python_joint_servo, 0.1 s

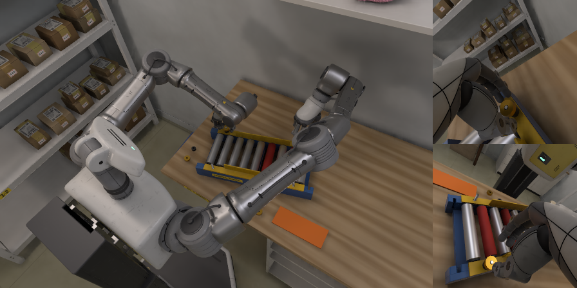R joints 94 44 -111 41 -38 110 29, 666 -265 156, 0 0 -100, -94 34 0, 36, tips 14 24 134, 25 77 135, 7 76 135, -11 43 71. L joints 100 28 -92 103 104 -107 -172, 565 50 94, 0 0 -100, 12 -99 0, 38, tips 14 -24 134, 25 -78 136, 7 -77 135, -11 -44 72. Torso joints 630. Base. Camera -41 -505 1103, 41 43 -80, 59 -80 -12
right.servo_j([1.645, 0.775, -1.932, 0.715, -0.671, 1.923, 0.514])
right.gripper.move(0.036)
right.move_thumb(0.014, 0.024, 0.134)
right.move_index(0.025, 0.077, 0.135)
right.move_middle(0.007, 0.076, 0.135)
right.move_ring(-0.011, 0.043, 0.071)
left.servo_j([1.738, 0.493, -1.613, 1.795, 1.808, -1.864, -2.998])
left.gripper.move(0.038)
left.move_thumb(0.014, -0.024, 0.134)
left.move_index(0.025, -0.078, 0.136)
left.move_middle(0.007, -0.077, 0.135)
left.move_ring(-0.011, -0.044, 0.072)
torso.move(0.630)
base.move(0.000, 0.000, 0.000)

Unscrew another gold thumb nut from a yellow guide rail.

right.servo_j([1.645, 0.775, -1.932, 0.717, -0.672, 1.922, 0.514])
right.move_index(0.026, 0.077, 0.135)
right.move_ring(-0.011, 0.043, 0.070)
left.servo_j([1.739, 0.491, -1.613, 1.793, 1.810, -1.864, -2.996])
left.gripper.move(0.036)
left.move_thumb(0.014, -0.025, 0.134)
left.move_index(0.025, -0.075, 0.136)
left.move_middle(0.007, -0.075, 0.135)
left.move_ring(-0.011, -0.043, 0.071)
